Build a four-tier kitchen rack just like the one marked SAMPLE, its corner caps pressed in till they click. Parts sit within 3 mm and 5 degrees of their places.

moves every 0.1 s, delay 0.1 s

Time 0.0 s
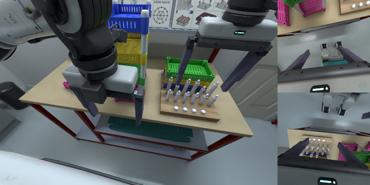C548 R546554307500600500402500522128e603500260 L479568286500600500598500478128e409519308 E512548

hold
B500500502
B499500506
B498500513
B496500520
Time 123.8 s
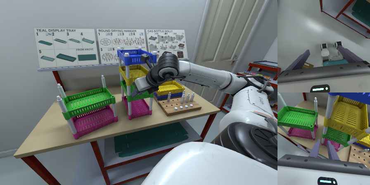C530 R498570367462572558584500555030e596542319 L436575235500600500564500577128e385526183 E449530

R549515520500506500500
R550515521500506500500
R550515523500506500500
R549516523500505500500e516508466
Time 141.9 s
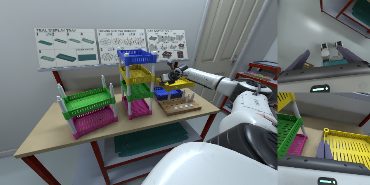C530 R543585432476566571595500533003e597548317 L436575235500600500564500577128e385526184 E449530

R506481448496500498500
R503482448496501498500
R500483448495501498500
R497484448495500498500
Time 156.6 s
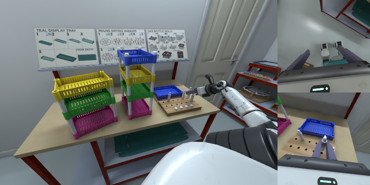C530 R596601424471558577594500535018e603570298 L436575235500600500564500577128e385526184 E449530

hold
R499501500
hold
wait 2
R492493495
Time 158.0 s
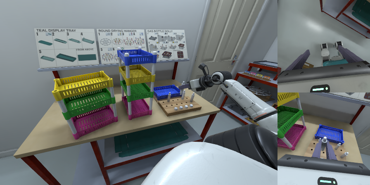C530 R568578406469558575593500538018e609566288 L436575235500600500564500577128e385526184 E449530

R460472474499497500500e502493502
R461472474e501493505
R461472475500497500500e499492510
R461474475500497500500e498491513
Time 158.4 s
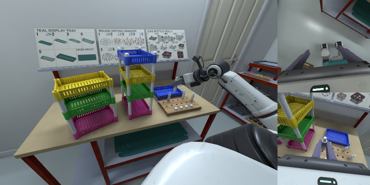C530 R550566395467558574591500541018e609563290 L436575235500600500564500577128e385526184 E449530

R460475474499497500500e498492515
R459475474500497501500e495490519
R459476475500497501500e494488523
R458478475500497500500e491485528
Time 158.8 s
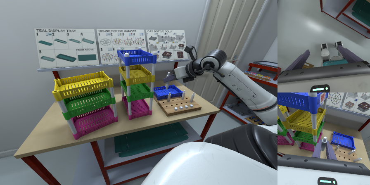C530 R533555383464558573590500544018e607558298 L436575235500600500564500577128e385526184 E449530

R457478475500497500500e487483532
R456478476500497500500e482479536
R454479478500497500500e478476539
R452481480500497500500e472474541
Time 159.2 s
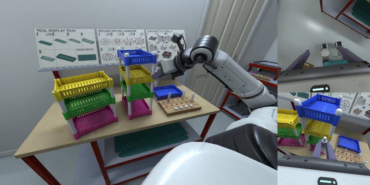C530 R513545373461558572588500548018e600549314 L436575235500600500564500577128e385526184 E449530

R452482482
R451483483500498501500
R450484485500497501500
R450485487501496500500
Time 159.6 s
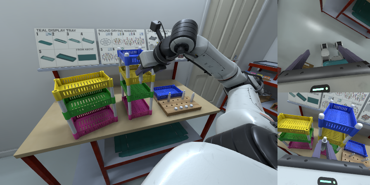C530 R489537365458558570586500551018e583536330 L436575235500600500564500577128e385526184 E449530

R449485490501497500500
R448485495500497501500
R448485499500497501500e455475513
R447486503501497501500e456478509
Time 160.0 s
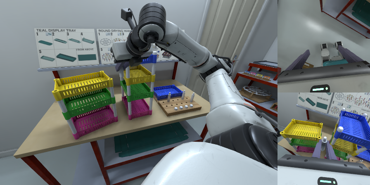C530 R469532363456559568584500554018e562525339 L436575235500600500564500577128e385526184 E449530

R447486506501497501500
R447489507500497500500
R447489508501497500500
R448489510501497501500
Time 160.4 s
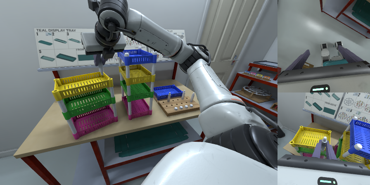C530 R442525366453559566582500558018e541518342 L436575235500600500564500577128e385526184 E449530

R448490512501497501500
R447491511501497501500
R446491511e459491490
R446493511501498501500e458491487
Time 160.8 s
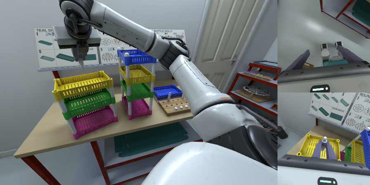C530 R419522371452559565580500560018e522514339 L436575235500600500564500577128e385526184 E449530

R446494511501497501500
R447498512501497501500
R448502513501497501500
R450509513
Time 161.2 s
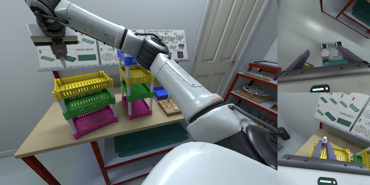C530 R398522375449559563578500563018e501513330 L436576235500600500564500577128e385527184 E449530

R454515512502498501500
R466523509502498501500
R480529507
R492526505
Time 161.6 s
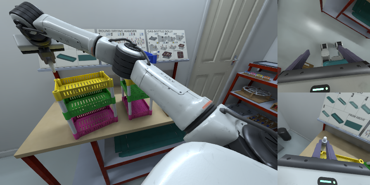C530 R383532379448558563577500564018e488517322 L436576235500600500564500577128e385527184 E449530

R498520502
R500511501
hold
hold
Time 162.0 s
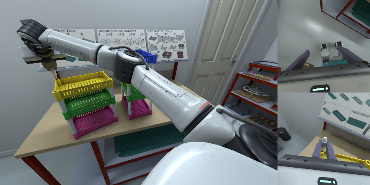C530 R382537379447557563576500564018e489520324 L436576235500600500564500577128e385527184 E449530

hold
R500501499
R500503499
R500505500
R500506500
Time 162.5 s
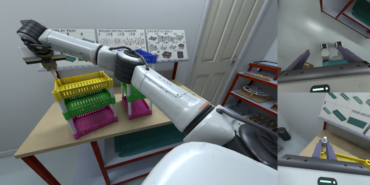C530 R382538379447557563577500564018e489521324 L436576235500600500564500577128e385527184 E449530

R500508500
R500509500
R501508500
R501506500
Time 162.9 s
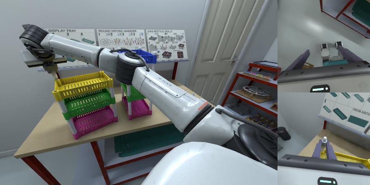C530 R382542379447558563577500564018e490522325 L436576235500600500564500577128e385527183 E449530

R500504500
R499502500500500500514
R500501500500500500512
hold
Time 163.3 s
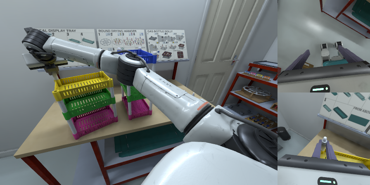C530 R382543379447557563577500564018e490523326 L436576235500600500564500577128e385527184 E449530

hold
hold
hold
hold
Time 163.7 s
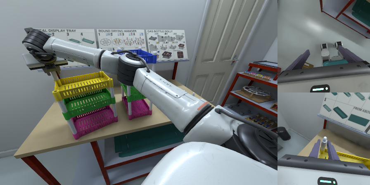C530 R383543379447557563577500564030e490523326 L436576235500600500564500577128e385527184 E449530

hold
R506493492
R512486484
R518481480
R523480477
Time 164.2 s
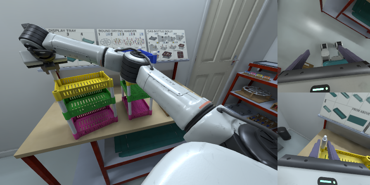C530 R387538373447557563576500564030e495520329 L436576235500600500564500577128e385527184 E449530

R533481477
R542483480499501499500
R550488484
R554494487498501499500
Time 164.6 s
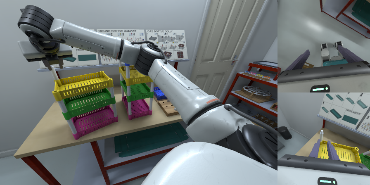C530 R404531364447557563577500564030e509517336 L436576235500600500564500577128e385527183 E449530

R556499491498502498500e545498514
R557502495498502498500
R556504497498502498500
R556507498498502498500
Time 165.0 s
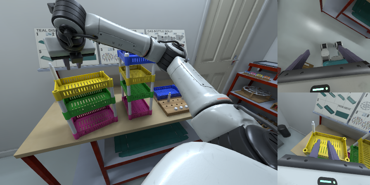C530 R429531361449559563578500562030e529518341 L436575235500600500564500577128e385527183 E449530

R555508499498503498500
R554509499498503498500
R555510501498503499500
R556512504498504499500
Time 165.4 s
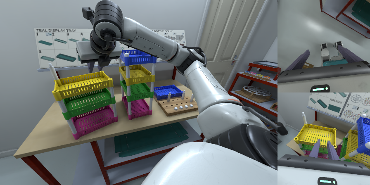C530 R456535360453560564581501559030e549523342 L436575235500600500564500577128e385527183 E449530

R555513505498504498500
R554513506498504498500
R555512508498505498500
R556513510498505498500
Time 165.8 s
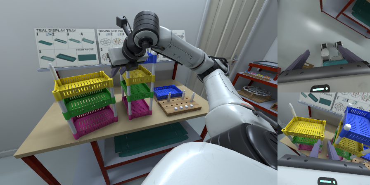C530 R480540363458563566584500554030e570531337 L436575235500600500564500577128e385527183 E449530

R554513512499504499500
R552514514499504499500
R550515515498504499500
R549516516498504498500e534523468
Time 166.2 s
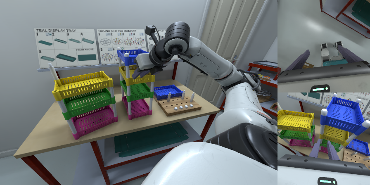C530 R500546368462564567587501549030e591541324 L436575235500600500564500577128e385527183 E449530

R549517518499504498500e530523467
R548517520499504499500e528523465
R549518522498504499500e523521466
R548518522499504499500e518518468
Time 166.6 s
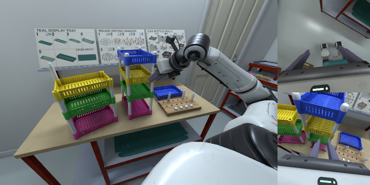C530 R522553377466566567590500545030e603551309 L436575235500600500564500577128e385527183 E449530

R546519522499504499500e515516470
R546520522499504499500e512513473
R546521523499504500500e510512474
R546524523499504500500e507510478
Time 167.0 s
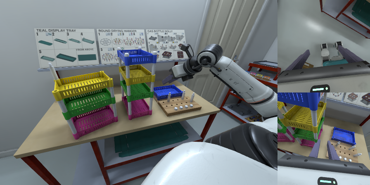C530 R542562387470567568592500540030e608557297 L436575235500600500564500577128e385526184 E449530

R545523522499503499500e505508482
R545524521499503499500e503508486
R544524521499503499500e502507489
R544525520500503499500e501506491
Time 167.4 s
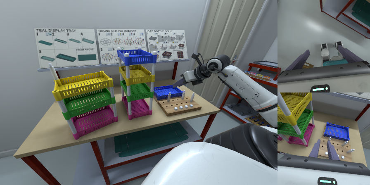C530 R564574397474569568593500536030e609560290 L436575235500600500564500577128e385527183 E449530

R544527519500503500500e501505492
R544529519499503500500e500505495
R544529519499504499500e499505499
R543528519e498505502
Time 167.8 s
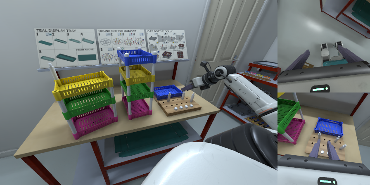C530 R581585404477570568595501532030e609562289 L436575235500600500564500577128e385527183 E449530

R543529519500503499500e497504506
R542529519500503499500e495504510
R540529518499503500500e494503513
R537526517499503500500e493502516
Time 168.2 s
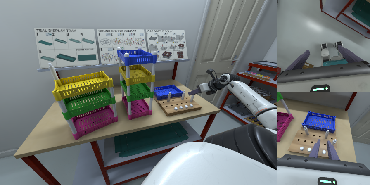C530 R600598412479570568596501529030e607564293 L436575235500600500564500577128e385527183 E449530

R530520514
R521514510500502499500
R511507505
hold
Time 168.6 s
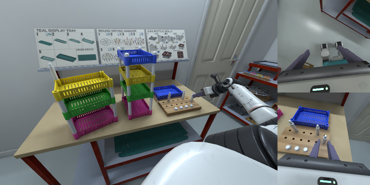C530 R610605417481571568596501526030e605564298 L436576235500600500564500577128e385527183 E449530

hold
hold
R497511512
R494521523
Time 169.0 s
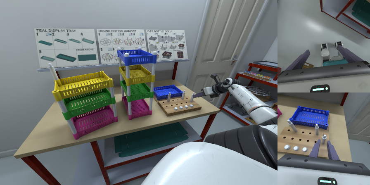C530 R609607419482571568597500526030e604564300 L436576235500600500564500577128e385527184 E449530

R493523524
R495518518
R498509510
R499503503
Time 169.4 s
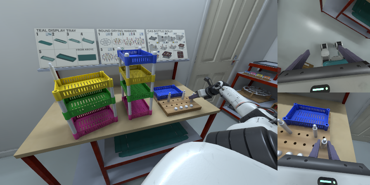C530 R607615427481571568597500526030e600564308 L436576235500600500564500577128e385527183 E449530

hold
R500500500500500500470
hold
hold
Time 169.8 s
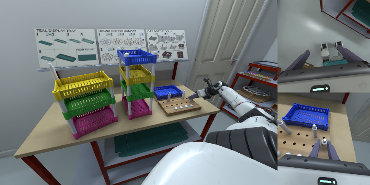C530 R607615427481571568597500526019e600564308 L436576235500600500564500577128e385527184 E449530

hold
R500499499
R500493499
R500486499
R500480500e502496500
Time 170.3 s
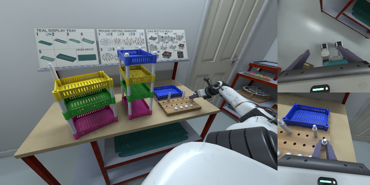C530 R607613426481571568597500526018e600563308 L436575235500600500564500577128e385527183 E449530

R500476501
R500476501
R499480500
R500488500
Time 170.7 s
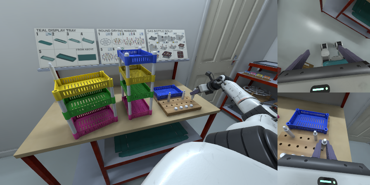C530 R607602426481571568597500526018e601560308 L436575235500600500564500577128e385526184 E449530

hold
hold
hold
R492494495
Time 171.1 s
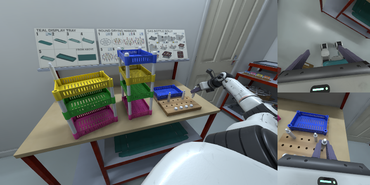C530 R607601427481571568597500526018e601559308 L436575235500600500564500577128e385526184 E449530

R482486489500499500500
R473478483500498500500e509503483
R467473479500497500500e508504483
R463470478500497500500
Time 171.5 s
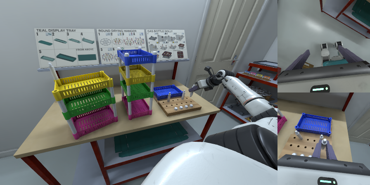C530 R596592420480571568596499528018e605561301 L436575235500600500564500577128e385526184 E449530

R461470478500497501500
R460471478500496501500e504499492
R461472477499496501500e503499494
R460472476499497501500e502497497
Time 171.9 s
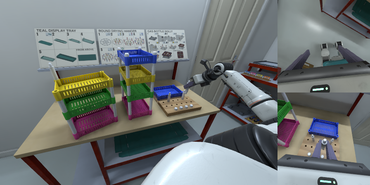C530 R579579410477570567595500532018e607560296 L436575235500600500564500577128e385526184 E449530

R460472476499497500500e501496500
R460472476500496500500e500496503
R459473475500496501500e499496505
R459474476499496501500e497494510
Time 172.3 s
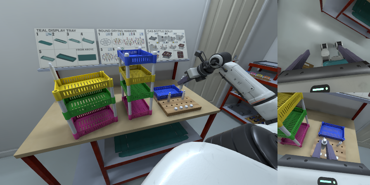C530 R560565398474570566593500537018e608558297 L436575235500600500564500577128e385527184 E449530

R459475476499496500500e496492513
R458477476500496500500e495492514
R458478475500496500500e494491516
R458478474499496501500e492490519
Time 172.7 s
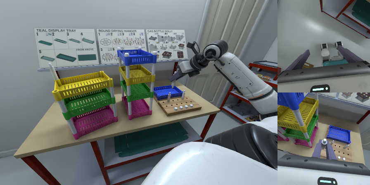C530 R544556389471570565591499541018e606555303 L436575235500600500564500577128e385526184 E449530

R457480474499496501500e489488522
R456480474500496500500e487485524
R456480475500496500500e484484527
R456481476500496500500e479483530
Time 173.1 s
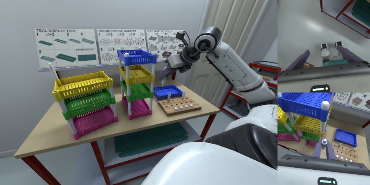C530 R525548377467570563589500546018e600549313 L436576235500600500564500577128e385527184 E449530

R455482477500496500500
R454482480500496501500
R453484482500496501500
R452485483500496500500
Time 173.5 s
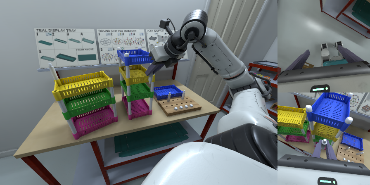C530 R504540368464570561586500551018e588539327 L436575235500600500564500577128e385526184 E449530

R451485484500496500500
R449484488500497500500
R448484494500498501500
R450485503e457477514
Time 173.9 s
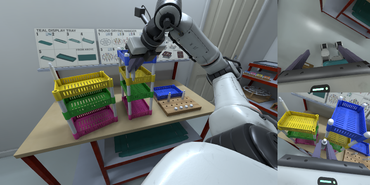C530 R482533363461571559584500554018e568528338 L436575235500600500564500577128e385526184 E449530

R453485513501499501500
R457484522501501501500
R460486529501503501500
R463488535501504500500
